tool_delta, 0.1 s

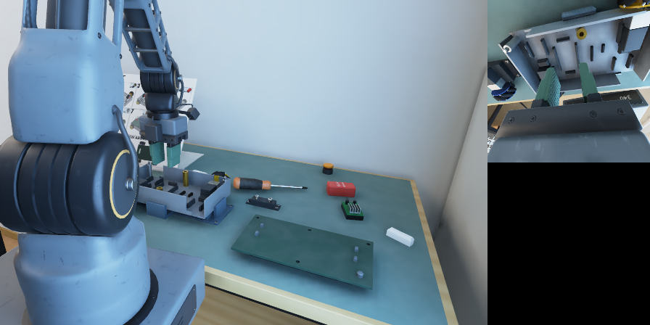R -177 255 680, 1 100 0, 93 -1 -38, 33. Base. Camera 362, 1 35 94, 100 -3 0

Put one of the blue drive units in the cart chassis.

R494456501501500500500 B500500500
